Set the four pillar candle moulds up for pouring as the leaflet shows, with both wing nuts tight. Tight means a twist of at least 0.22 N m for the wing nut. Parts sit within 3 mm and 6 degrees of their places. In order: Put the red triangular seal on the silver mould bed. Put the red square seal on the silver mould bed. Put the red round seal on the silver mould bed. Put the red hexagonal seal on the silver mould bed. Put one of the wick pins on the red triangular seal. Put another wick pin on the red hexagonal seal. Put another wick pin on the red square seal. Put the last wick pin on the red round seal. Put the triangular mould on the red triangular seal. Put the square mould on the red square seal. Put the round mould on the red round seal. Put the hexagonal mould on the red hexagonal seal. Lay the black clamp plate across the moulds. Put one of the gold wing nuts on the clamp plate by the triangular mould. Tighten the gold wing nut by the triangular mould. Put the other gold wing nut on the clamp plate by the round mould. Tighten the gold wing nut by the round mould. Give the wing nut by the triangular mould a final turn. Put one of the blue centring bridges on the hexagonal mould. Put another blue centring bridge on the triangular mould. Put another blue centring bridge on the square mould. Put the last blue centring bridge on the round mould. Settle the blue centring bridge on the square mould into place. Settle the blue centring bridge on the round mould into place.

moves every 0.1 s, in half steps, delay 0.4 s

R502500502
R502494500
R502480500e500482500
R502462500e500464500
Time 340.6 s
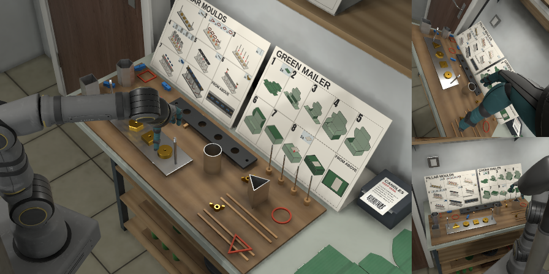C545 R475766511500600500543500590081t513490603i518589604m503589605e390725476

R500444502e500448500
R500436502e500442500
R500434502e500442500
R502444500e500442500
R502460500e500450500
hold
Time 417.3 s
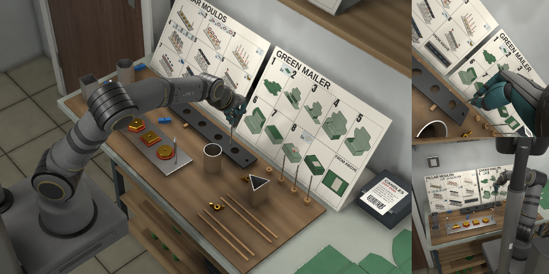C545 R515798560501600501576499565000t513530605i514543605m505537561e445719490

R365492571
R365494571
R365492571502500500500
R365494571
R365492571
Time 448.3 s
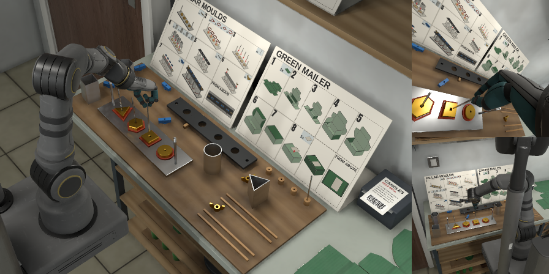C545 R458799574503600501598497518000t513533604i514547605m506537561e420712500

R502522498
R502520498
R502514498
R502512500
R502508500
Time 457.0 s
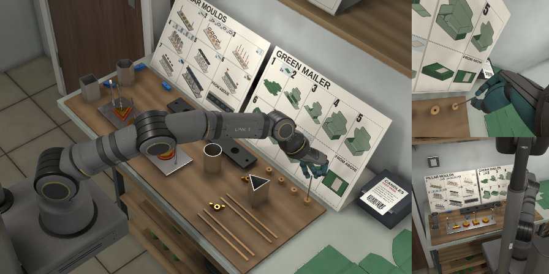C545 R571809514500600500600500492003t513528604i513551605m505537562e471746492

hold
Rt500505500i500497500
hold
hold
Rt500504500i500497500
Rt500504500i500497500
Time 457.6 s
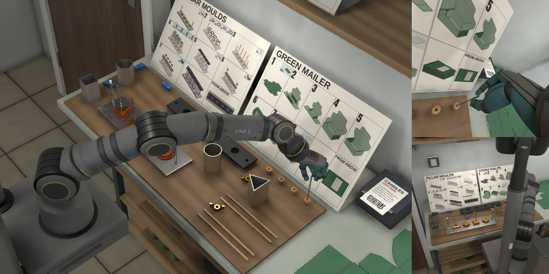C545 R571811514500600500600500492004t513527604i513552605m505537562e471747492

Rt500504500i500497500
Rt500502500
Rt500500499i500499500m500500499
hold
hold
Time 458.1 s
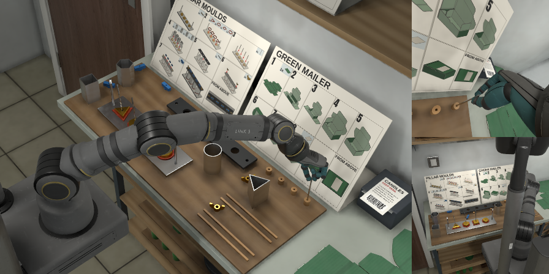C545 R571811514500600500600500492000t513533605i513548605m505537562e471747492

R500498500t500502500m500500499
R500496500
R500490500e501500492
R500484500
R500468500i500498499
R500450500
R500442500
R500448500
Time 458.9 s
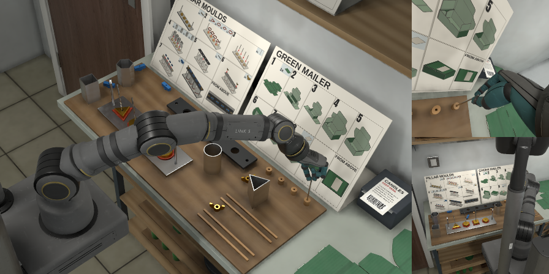C545 R571810514500600500600500492000t513533605i513548606m506537561e471747491

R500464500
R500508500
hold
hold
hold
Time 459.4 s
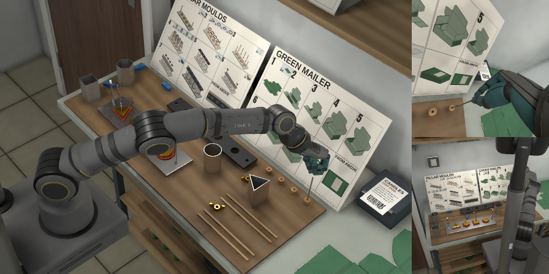C545 R571801514500600500600500492000t513534604i514546605m506537561e470744491

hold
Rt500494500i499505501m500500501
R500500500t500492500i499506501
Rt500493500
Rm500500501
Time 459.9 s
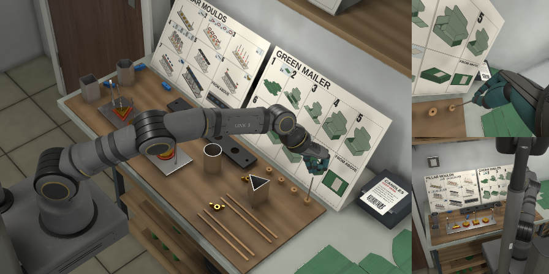C545 R571803514500600500600500492000t513534604i514546605m506537561e470745491

hold
hold
hold
hold
R501506496
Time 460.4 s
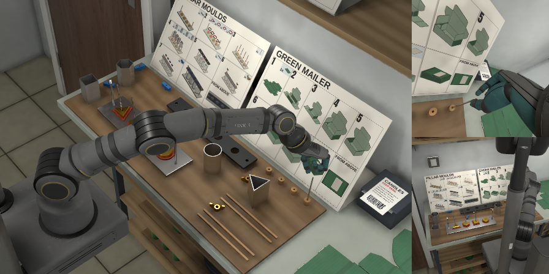C545 R571803514500600500600500492005t513527604i513552606m506537562e470745491

R503512494
R503516492
R503520492
R503524494
R501528496
R500526498
R500522500
R500514500
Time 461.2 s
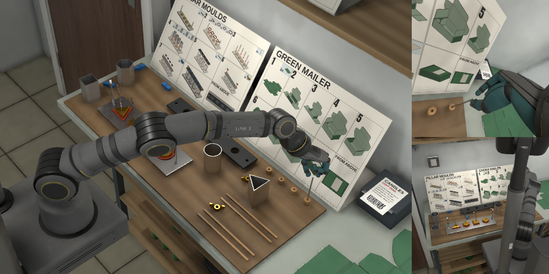C545 R572806513500600500600500492005t513527604i513552606m506537563e471746490

R500508500
hold
hold
hold
hold
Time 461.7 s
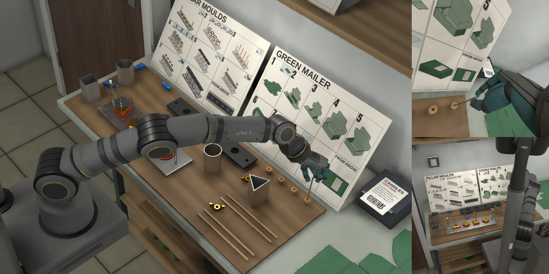C545 R572810513500600500600500492005t513527604i513552606m506537563e471747491

R500500502
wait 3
R500498500t500503500i501496500
Rt500505500i501494500
Ri501493500
Rt500504500i501493499
Rt500504500
Rt500501500
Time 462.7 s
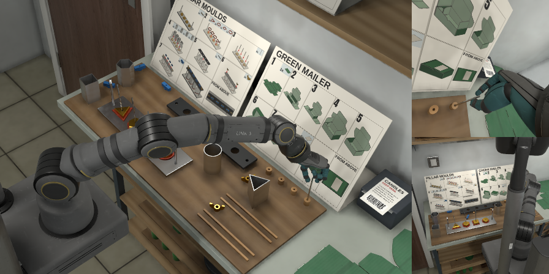C545 R572811513500600500600500492002t513529604i513549606m506537562e471747491

Rt500501499i500498499m500500499
R500496500
R500494500m500500498
R500486500
R500478500
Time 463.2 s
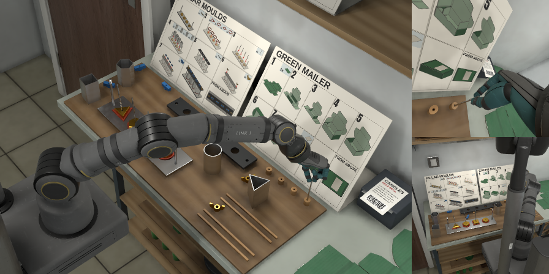C545 R572810513500600500600500492000t513531605i514545606m506537562e471747491

R500460500
R500446500
R500446500
R500456500
R500472500
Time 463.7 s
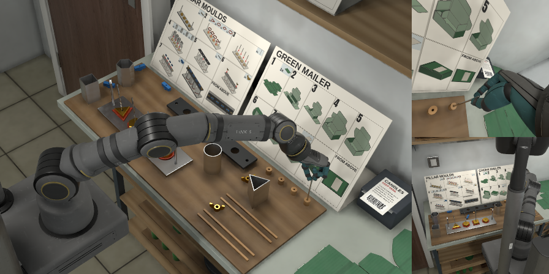C545 R572807513500600500600500492000t513530604i514545605m506537561e471746491

hold
hold
hold
hold
R478494511
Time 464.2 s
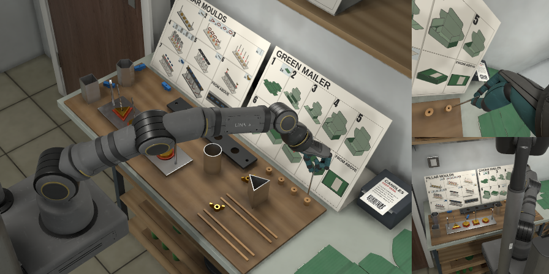C545 R572800513500600500600500492000t513530604i514545605m506537561e470745491

R454488521500502500500
R423480536500504500500
R397476546500506500500
R380472553500508502500
R367470555500510502500e407412513
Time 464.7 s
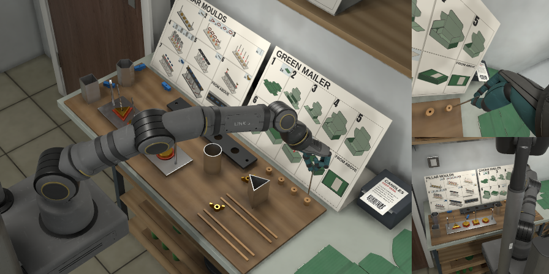C545 R569799514500600500600500492000t513530604i514545605m506537561e468742491

R363470558500510502500
R360468560500510500500
R360468562500510500500
R362468560500512502500
R362470560498512502500
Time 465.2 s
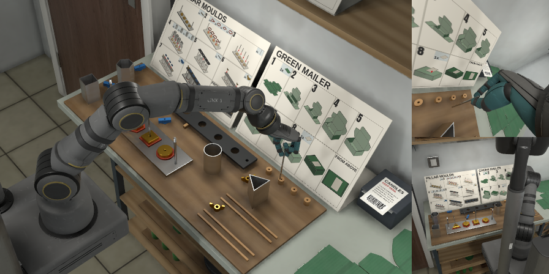C545 R547794524501600500599499487000t513530604i514545605m506537561e452724493

R362472562498512502500
R360480562498512502500
R360488562500512500500
R360498564500512500500
R360506564500512500500
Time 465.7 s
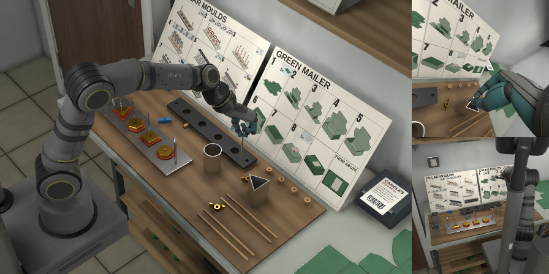C545 R520788536501600500598499480000t513530604i514545605m506537561e434714496

R362518562498512502500
R366530561498510502500
R375542556498508502500
R388550551500506502500
R415550539500506502500
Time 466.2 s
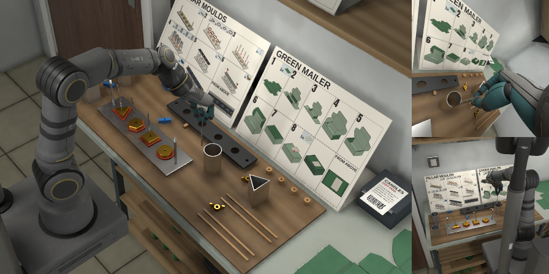C545 R493788549502600500596498472000t513530604i514545605m506537561e422711496

R441548527
R467534515
hold
hold
hold
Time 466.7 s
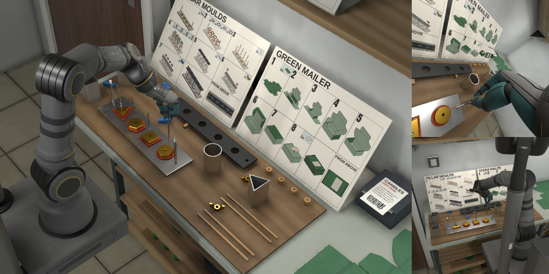C545 R472796558501600499595498467000t513530604i514545605m506537561e423712500

R500500500
hold
R502502500
R502510498500500498500
R504518499499500496500
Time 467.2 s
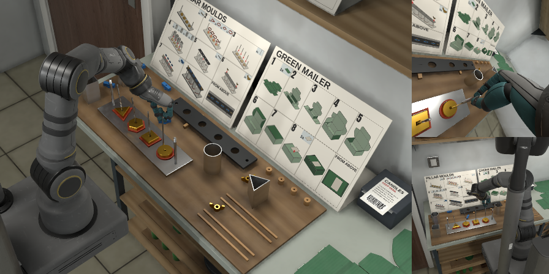C545 R470799559501600499594499467000t513530604i514545605m506537561e423713501

R504522499
R502520498
R502514498
R502510498
R502508498
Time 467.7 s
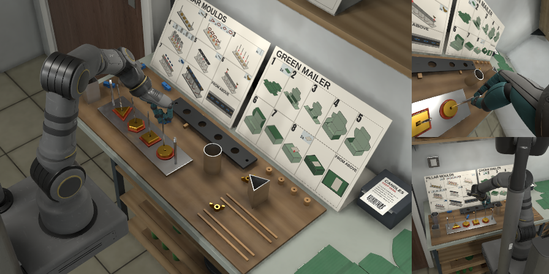C545 R470801559502600498594497467000t513530604i514545605m506537561e424713502

R502508500
R502508500
R500510500
R500512500
R500516500
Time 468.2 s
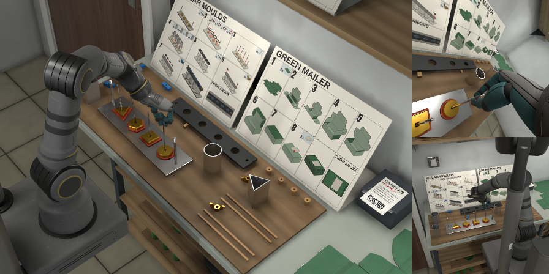C545 R470804559503600498594497467000t513530604i514545605m506537561e425714503

R502516498
R502516498
R502512498
R502508500
hold
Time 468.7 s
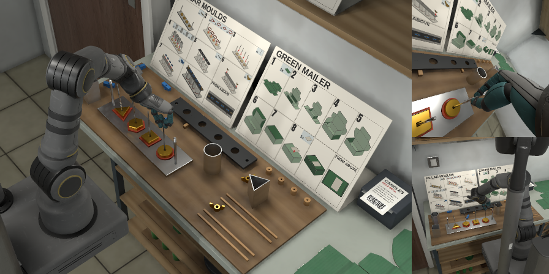C545 R470806559503600498594497467000t513530604i514545605m506537561e427714504

hold
hold
hold
hold
R502502498
hold
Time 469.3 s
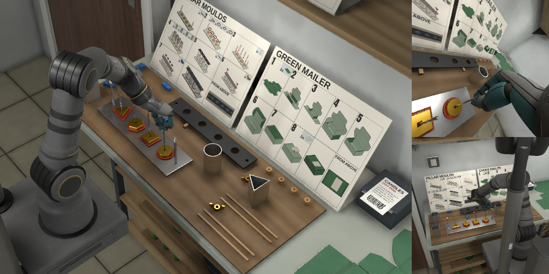C545 R471808559503600498594497467000t513530604i514544605m506537561e427715505

hold
hold
Ri500499500
Rt500501500
Rt500499500i500501500
R502500498t500498500
Rt500497500i500502500
Rt500497500i499503500
Rt500496500i499506500
Rt500498500i499506500m500500501
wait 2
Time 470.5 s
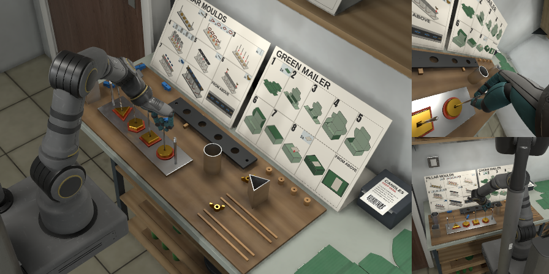C545 R471808559503600498594497467001t512528604i514546605m506537560e427715505

Rm500500501
R500496500
R500492500
R500484500
R502476498
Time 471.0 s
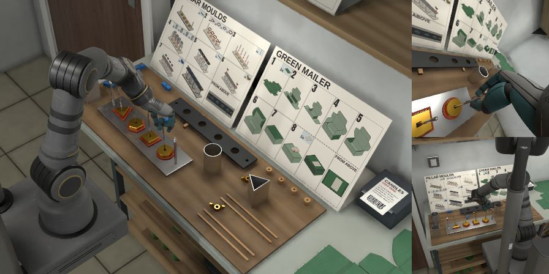C545 R471808559503600498594497467006t512526604i513552605m506537562e427715505

R502466498
R504460499
R515452492500498500500
R531446483500496500500
R556450465500492500500
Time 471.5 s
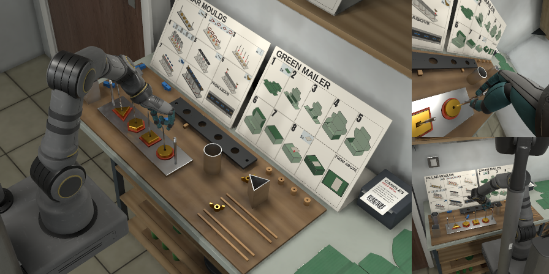C545 R471805559503600498594497467006t512526604i513552605m506537562e426714504

R579460450502488500500
R597486439502482500500
R608508433502478500500
R613526429500476502500
R615534428500474502500
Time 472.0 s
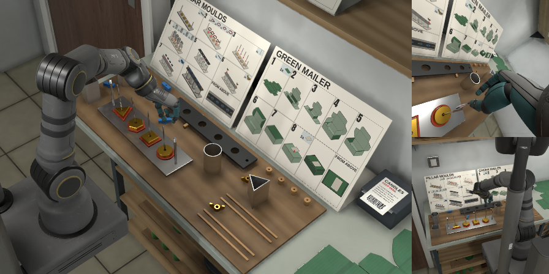C545 R477796554503600498595497470006t512526604i513552605m506537562e422712498

R615536428500472502500
R615538428502472500500
R617538428502472500500e560514490
R618538426502472500500e571520485
R618538426500474500500
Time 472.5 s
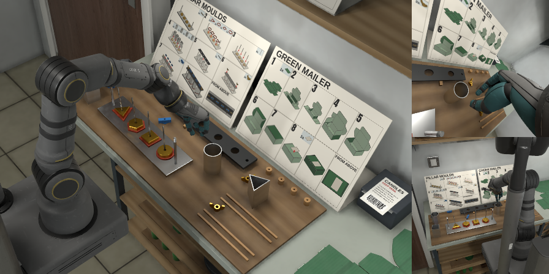C545 R499800541501600499599499486006t512526604i513552605m506537562e425712495

R615538428500474500500
R611536431500478500500
R601532438502482500500
R586526447502486500500
R566520458502490498500
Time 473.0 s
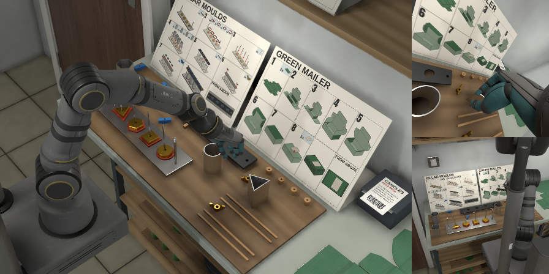C545 R521807527500600499600500504006t512526604i513552605m506537562e438716493

R541514474
hold
R509502495500498500500
hold
hold
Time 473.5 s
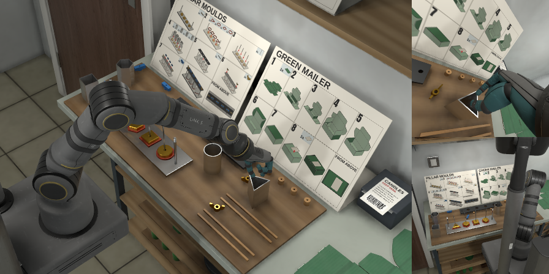C545 R537812517500600500599500514006t512526604i513552605m506537562e451722486

hold
hold
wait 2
R500500502
hold
hold
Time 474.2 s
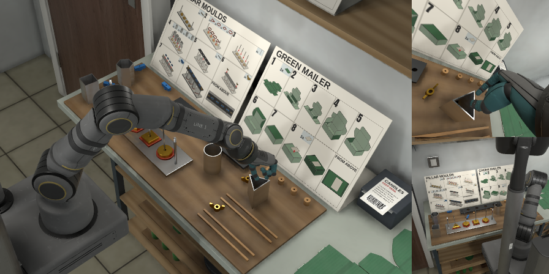C545 R538812517500600500599500515006t512526604i513552605m506537562e452723486

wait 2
Rt500496501i500506501m499499504
Rt500486502i499518502m499502517
Rt500473501i504528501m498519536
Rt500469498i506529498m498546538
Rt501476497i506520497m500545525
Ri505510497m502535508
Rm502517500
